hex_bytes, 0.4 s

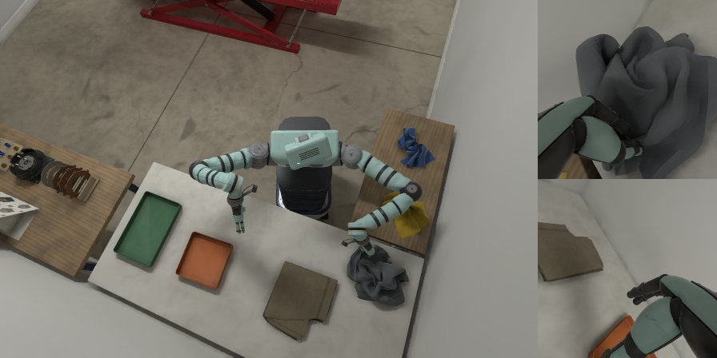R -236 1246 299, 0 100 0, -5 0 -100, 81, tips 13 -10 103, 18 89 104, 3 89 105. L 315 1545 195, 0 100 0, -72 0 70, 0, tips 14 -33 105, 17 -45 105, 3 -39 106. Base. Camera 1580, -9 93 36, 99 10 0

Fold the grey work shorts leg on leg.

8008008008008008000008008008008008008008008008007FE80274E800800800FFF800800800800800800800800800800800800
